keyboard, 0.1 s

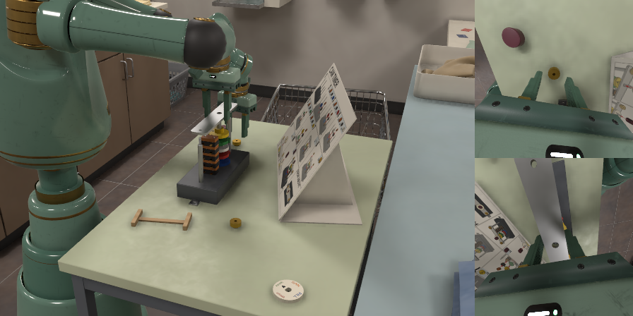R -49 479 1226, 1 100 0, -94 1 34, 42. L 1 614 1434, 0 100 0, 84 0 -55, 46. Base. Camera 662, 0 44 90, 100 0 0

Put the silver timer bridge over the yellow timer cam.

R> f1 x16
